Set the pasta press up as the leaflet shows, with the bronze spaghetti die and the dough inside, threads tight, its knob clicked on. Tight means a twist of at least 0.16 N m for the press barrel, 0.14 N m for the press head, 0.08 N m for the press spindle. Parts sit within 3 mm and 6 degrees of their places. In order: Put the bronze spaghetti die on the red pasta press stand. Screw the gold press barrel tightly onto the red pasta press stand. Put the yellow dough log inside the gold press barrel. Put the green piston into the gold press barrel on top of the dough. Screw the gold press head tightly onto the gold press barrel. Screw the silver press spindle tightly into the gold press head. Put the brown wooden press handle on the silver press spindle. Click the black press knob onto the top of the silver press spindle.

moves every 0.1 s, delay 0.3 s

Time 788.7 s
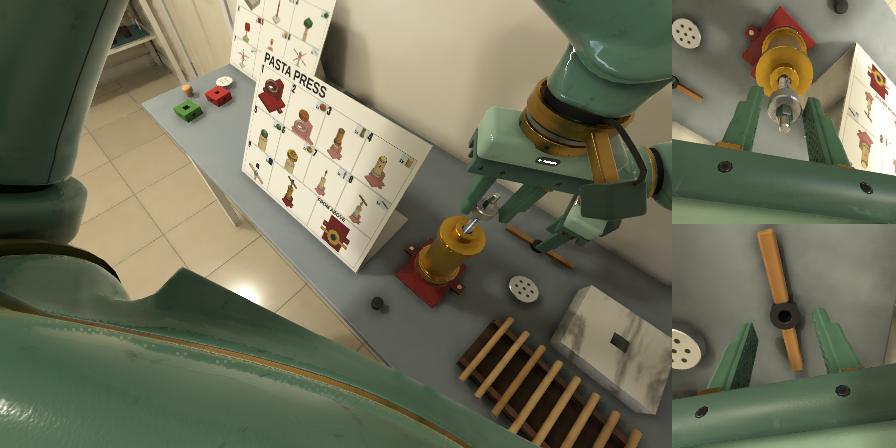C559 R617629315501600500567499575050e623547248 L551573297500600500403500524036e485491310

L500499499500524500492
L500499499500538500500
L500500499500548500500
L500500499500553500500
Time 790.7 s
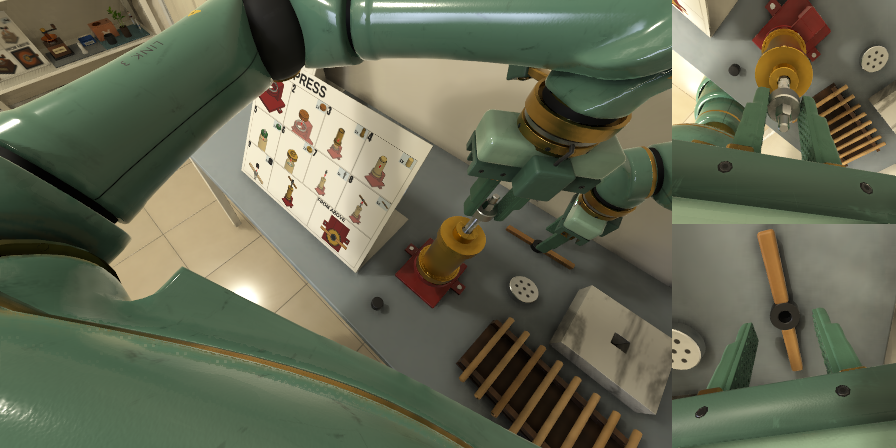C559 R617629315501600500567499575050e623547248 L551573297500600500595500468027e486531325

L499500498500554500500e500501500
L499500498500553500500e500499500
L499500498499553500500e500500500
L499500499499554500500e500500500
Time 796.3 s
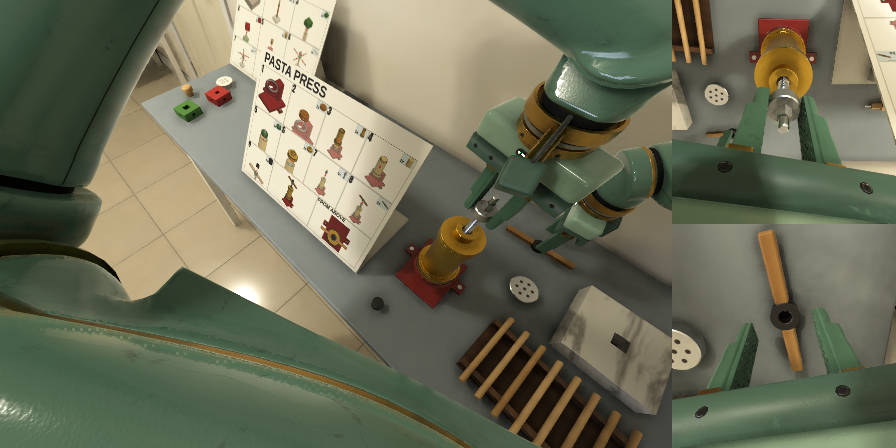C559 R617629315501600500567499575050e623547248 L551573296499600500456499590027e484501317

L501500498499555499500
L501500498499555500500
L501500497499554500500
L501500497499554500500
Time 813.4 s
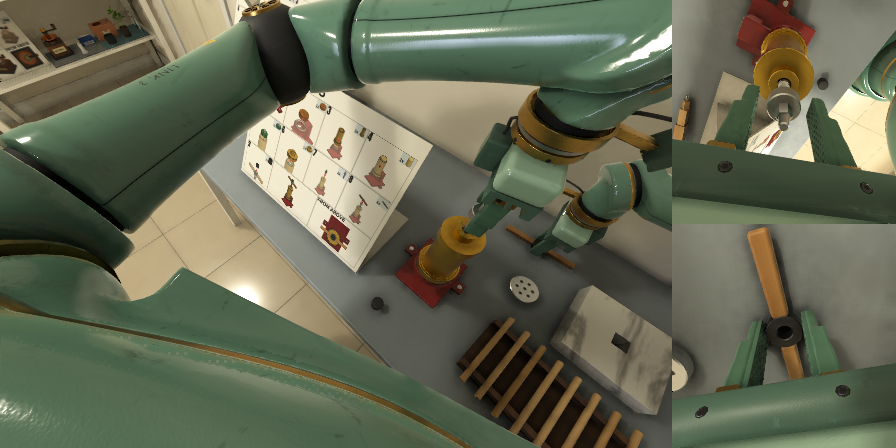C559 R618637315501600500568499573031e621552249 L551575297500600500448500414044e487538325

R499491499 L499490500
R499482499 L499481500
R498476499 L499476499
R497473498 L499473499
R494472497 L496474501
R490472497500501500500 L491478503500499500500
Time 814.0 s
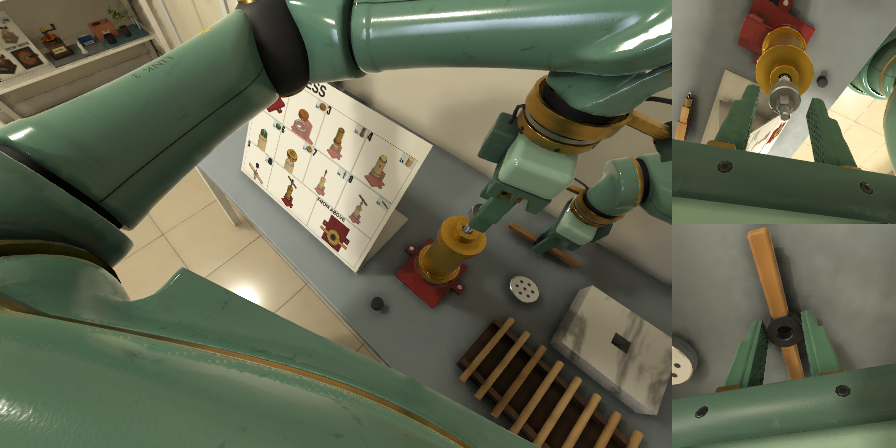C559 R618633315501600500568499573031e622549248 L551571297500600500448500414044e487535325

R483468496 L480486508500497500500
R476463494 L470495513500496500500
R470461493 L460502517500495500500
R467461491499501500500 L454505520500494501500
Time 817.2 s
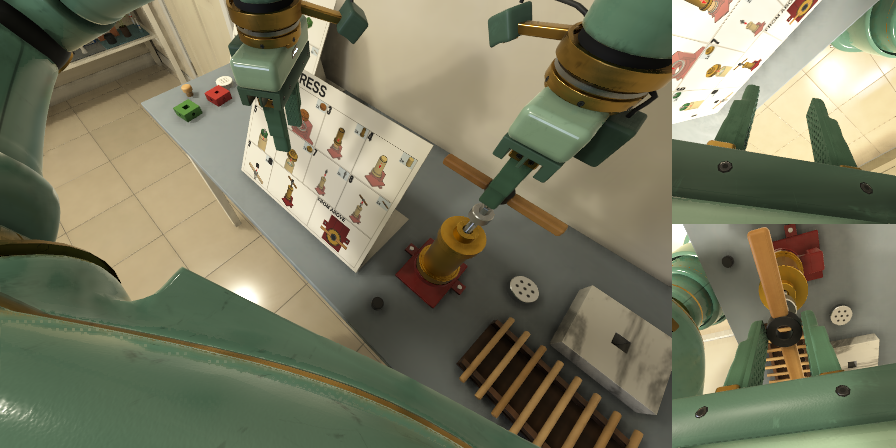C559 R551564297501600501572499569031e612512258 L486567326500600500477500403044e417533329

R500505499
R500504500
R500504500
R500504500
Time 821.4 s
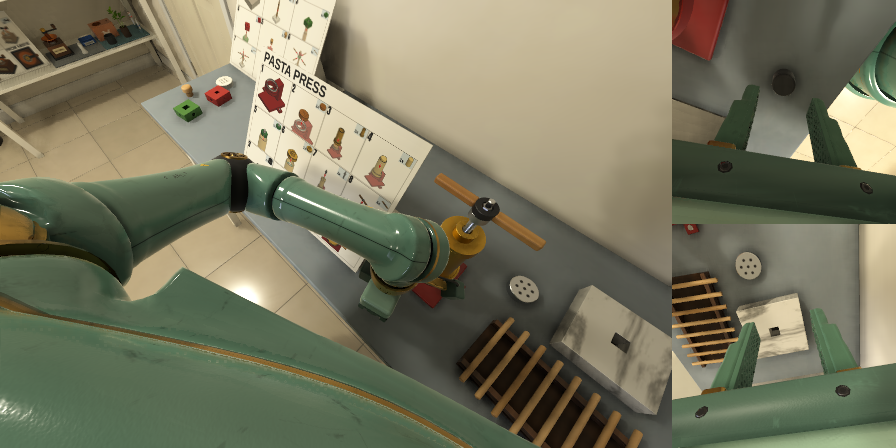C559 R615567300501600500572499569046e630516229 L523626282499600499447499415044e462583317

hold
hold
L501509500
L501518500
L501521500
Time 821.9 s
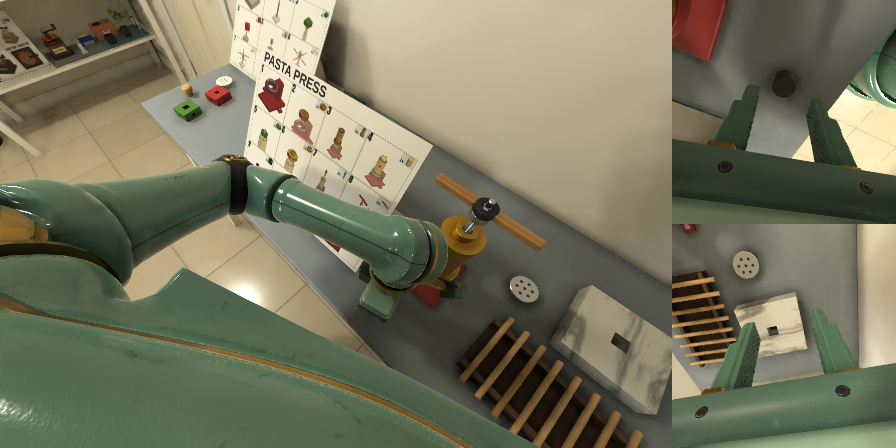C559 R616567300501600500572499569046e630516229 L524627282499600500447499415044e461583317

L500518500
L499511500
hold
hold
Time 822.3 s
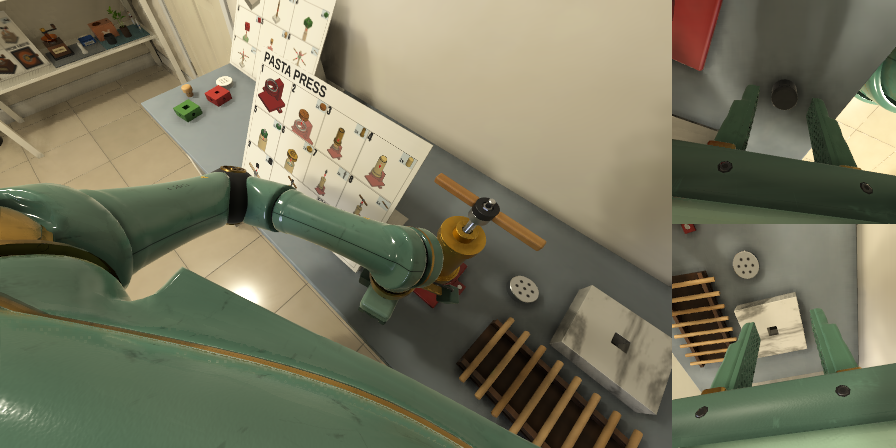C559 R616567300501600500572499569046e630516229 L524633283499600500447499415044e460587314

hold
L500499499500501499460
L500499499500501499460
L500500500500500500461
hold
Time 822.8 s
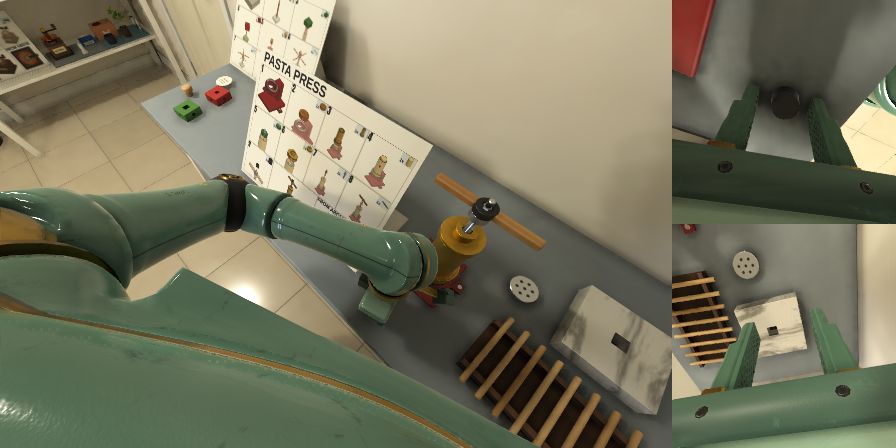C559 R616567300501600500572499569046e630516229 L524636283499600500447499415044e459589312

hold
hold
L500491500
L500482499e505492507
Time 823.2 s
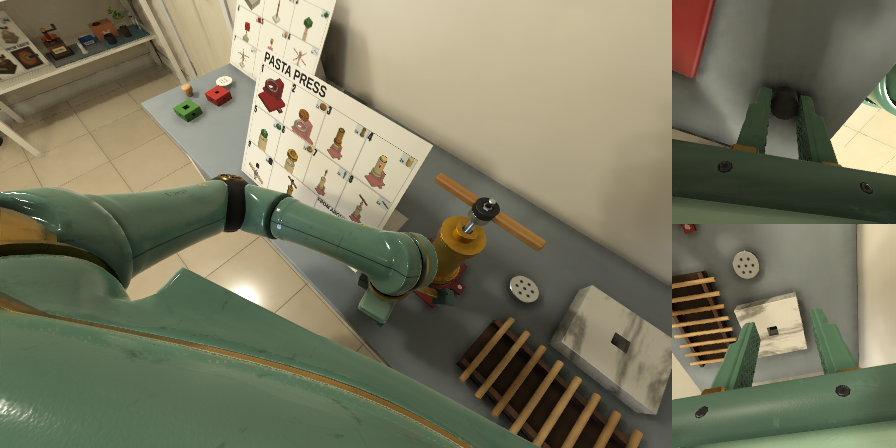C559 R616567300501600500572499569046e630516229 L524636283500600500447500415023e459589312

L500477499
L501474500
L501472501
L502470501
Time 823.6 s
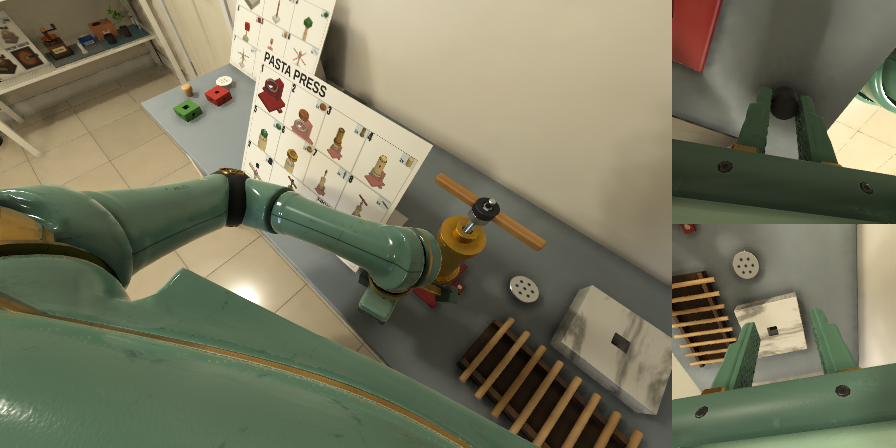C559 R616567300501600500572499569046e630516229 L524631282500600500447500415023e459587314

L503464501
L504456502e517463517
L506452503e518458516
L507450503e518454514
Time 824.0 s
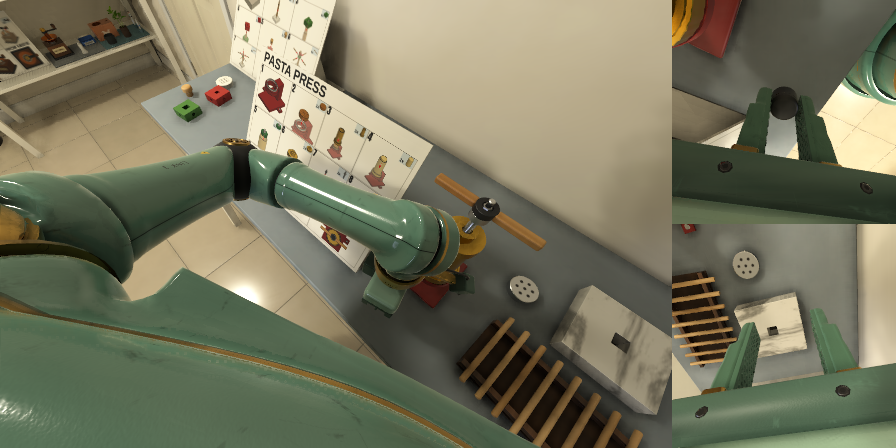C559 R616567300501600500572499569046e630516229 L525620283500600500447500415023e464578320

L508450503e516453511
L509450504e513453507
L511450505e512454504
L513452507e510457502
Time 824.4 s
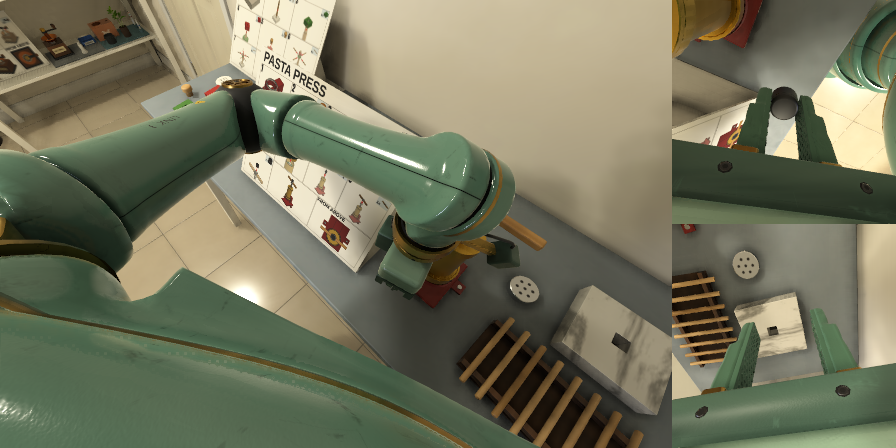C559 R616567300501600500572499569046e630516229 L527599284500600500447500415023e471560327

L514457508e509462499
L515461508e508468497
L512471505
L508481504
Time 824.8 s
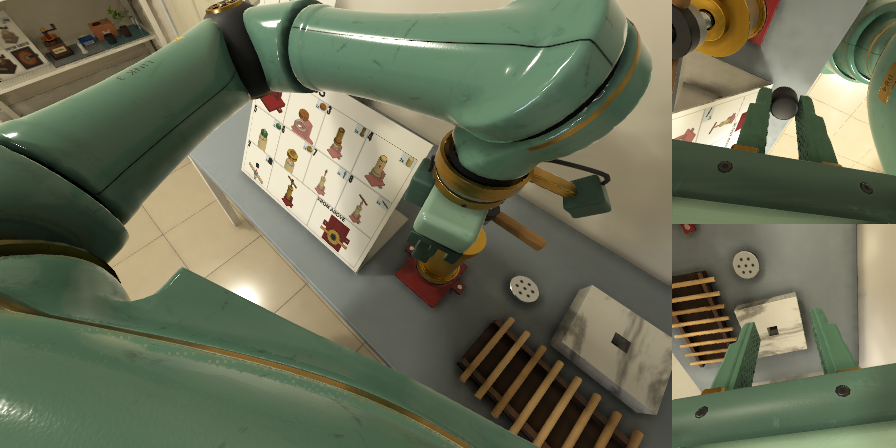C559 R616567300501600500572499569046e630516229 L533575287500600500447500415023e477540330

L506487504
L507490503
L512488505
L518486509
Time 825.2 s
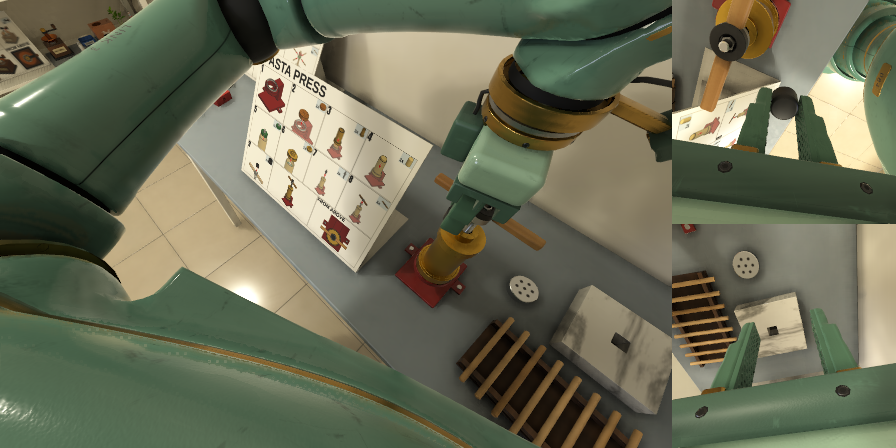C559 R616567300501600500572499569046e630516229 L537564289500600500447499415023e479529328

L521493511
L521503511
L518509509
L513510507
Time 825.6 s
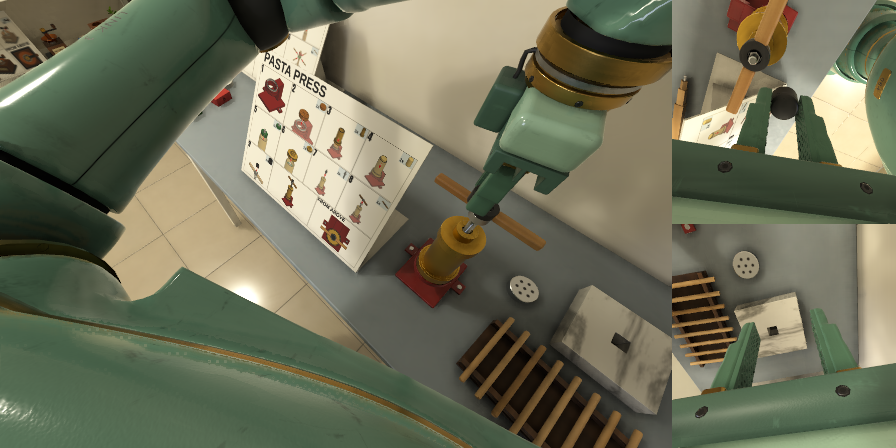C559 R616567300501600500572499569046e630516229 L544559293499600499447499415023e483525326

L507506503
hold
hold
hold
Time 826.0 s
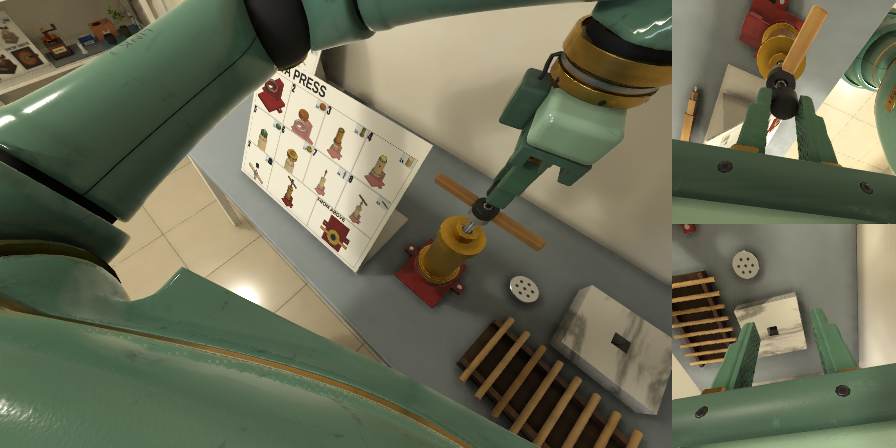C559 R616567300501600500572499569046e630516229 L551562296499600499447499415023e487528324

L499500500
L499501500
L499502500
L499503500
L500504500
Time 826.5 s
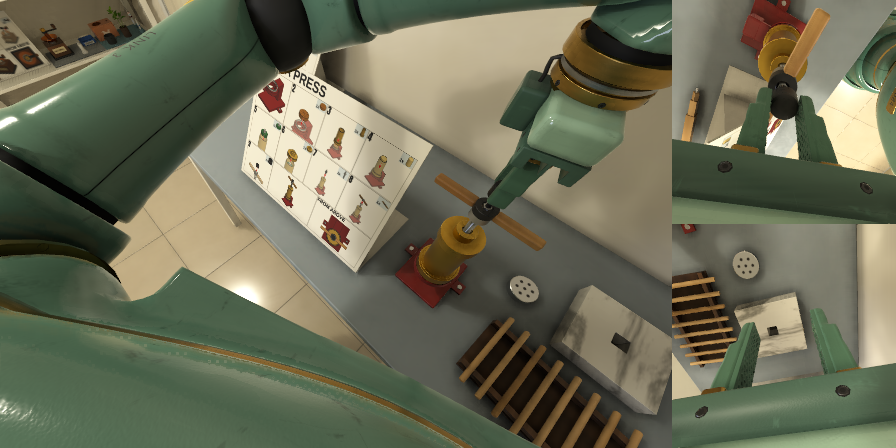C559 R616567300501600500572499569046e630516229 L551562297500600500447500415023e488528324

L500505500
L500505500
L500504499
L499504499
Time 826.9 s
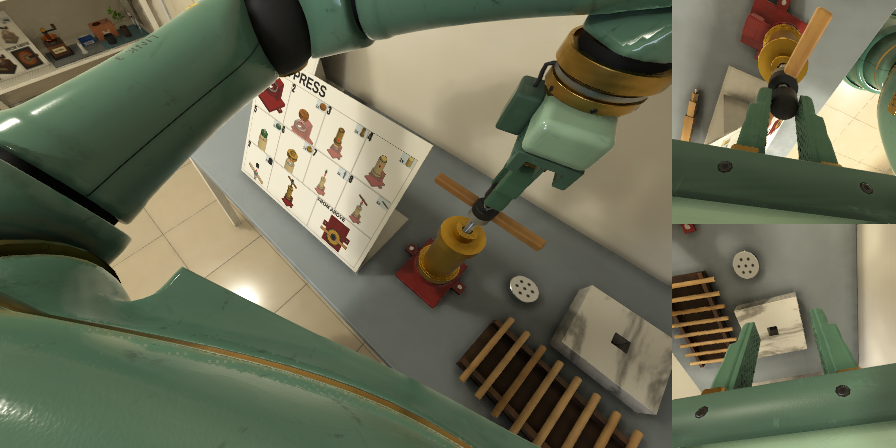C559 R616567300501600500572499569046e630516229 L551564297500600500447500415023e488530324

L499504500
L500504500
L500505499
L499505499
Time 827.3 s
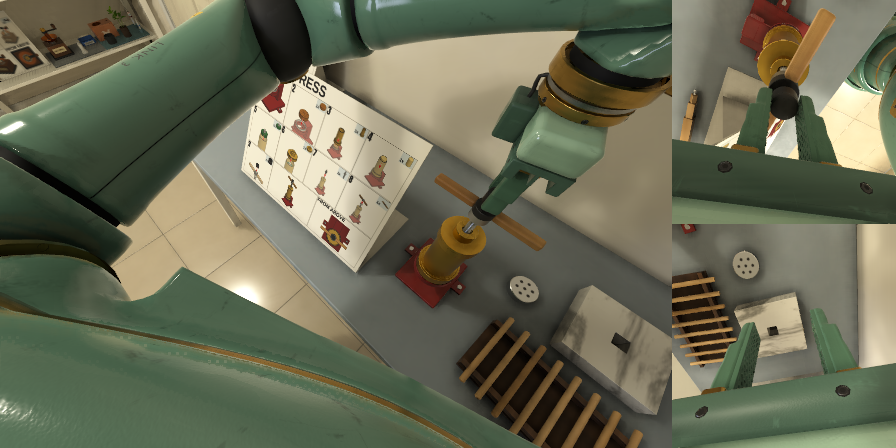C559 R616567300501600500572499569046e630516229 L551566297500600500447500415023e488532324

L499503500
L499503499
hold
hold
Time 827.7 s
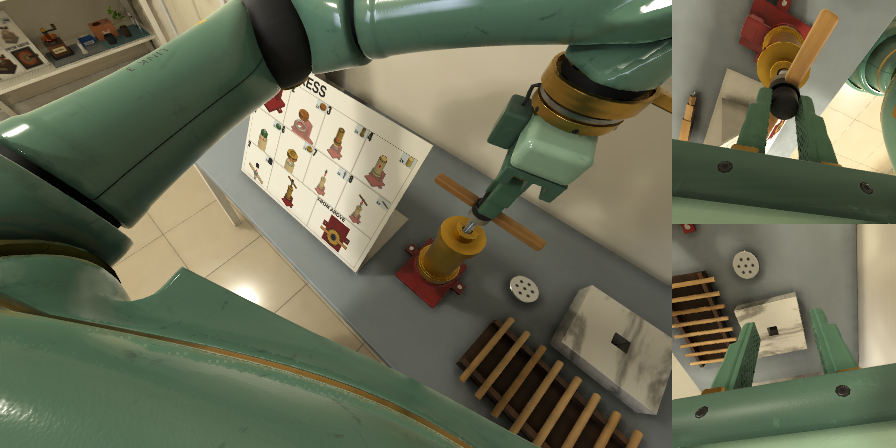C559 R616567300501600500572499569046e630516229 L551568297500600500447500415023e488533324

L499502499
L499501499
L499500499
hold
L499499499
L499498499
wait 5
L499499499
hold
hold
hold
hold
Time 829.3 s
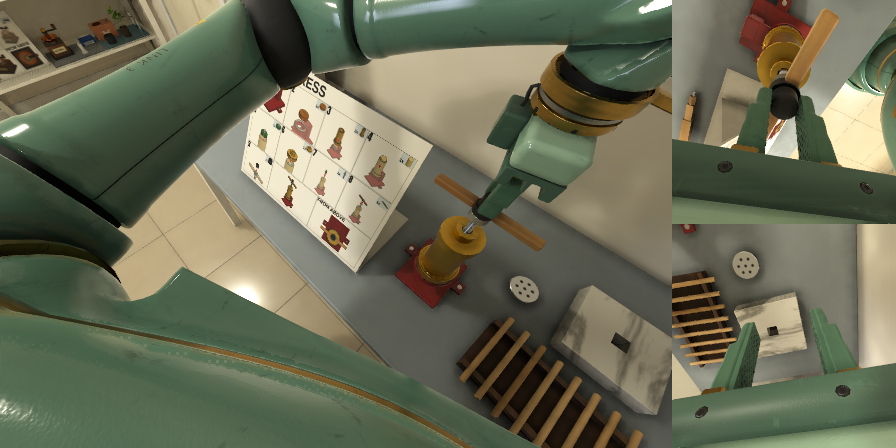C559 R616567300501600500572499569046e630516229 L551568297500600500447500415023e487533324

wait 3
L499499499500500500517
hold
hold
L500500500
hold
hold
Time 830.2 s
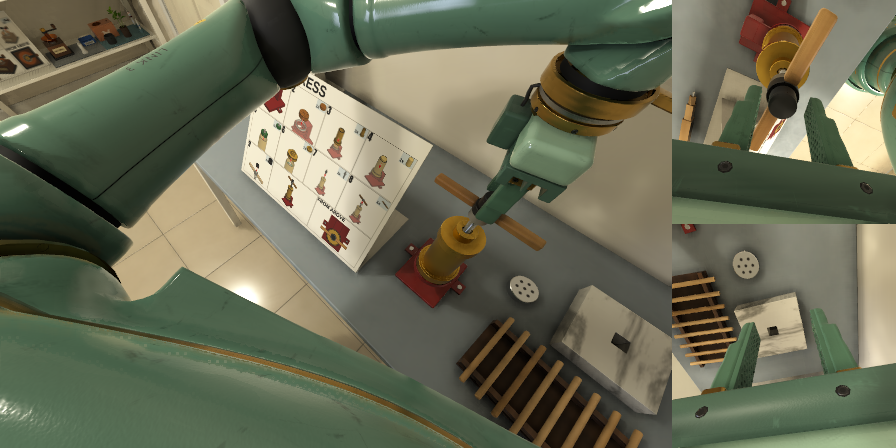C559 R616567300501600500572499569046e630516229 L551568297500600500447500415040e488533324

L499498500
L499490499
L499481500
L498477503
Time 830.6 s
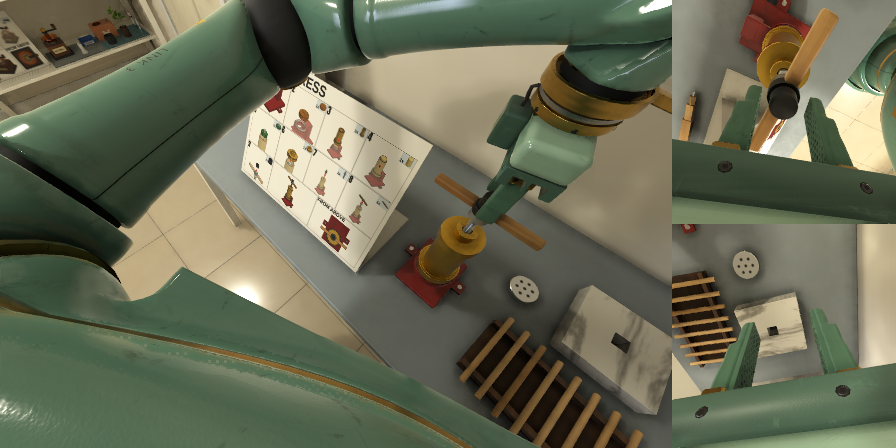C559 R616567300501600500572499569046e630516229 L551568297500600500447500415040e488533324

L496477508
L490484517
L485493526
L480498537e474495512
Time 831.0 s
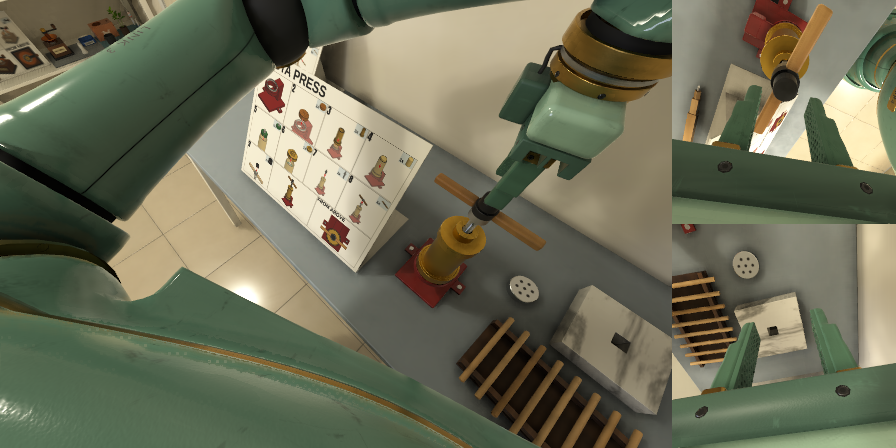C559 R616567300501600500572499569046e630516229 L551561297500600500447500415040e487527324

L478500542
L478499541
L480500537
L484500529
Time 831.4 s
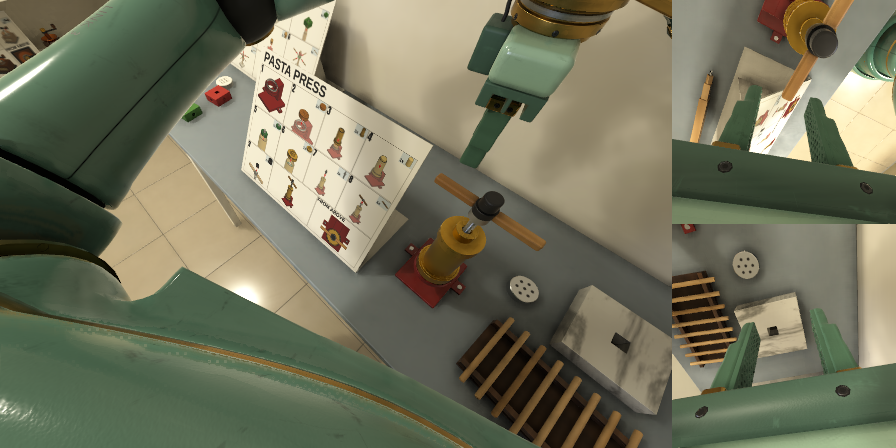C559 R616567300501600500572499569046e630516229 L544557311500600500447500415040e479524328

L489500519
L494500509
hold
hold
